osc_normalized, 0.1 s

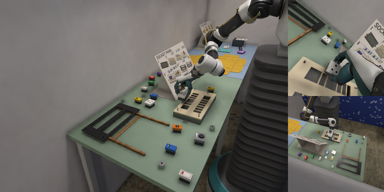R 203 -461 86, 2 -1 -100, -4 -100 1, 39, tips 15 19 124, 23 73 125, 6 73 125, -10 43 56, -22 42 51. Base. Camera 1095 -118 599, -72 -49 -48, -55 84 -4

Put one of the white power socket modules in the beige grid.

[-0.038, 0.043, 0.001, -0.002, -0.004, 0.014, 0.49, 0.000, 0.000, 0.000, 0.000, 0.000, 0.000, 0.000, 0.000, 0.000, 0.000, 0.000, 0.000, 0.000, 0.000, 0.000, 0.000, 0.000, 0.000]
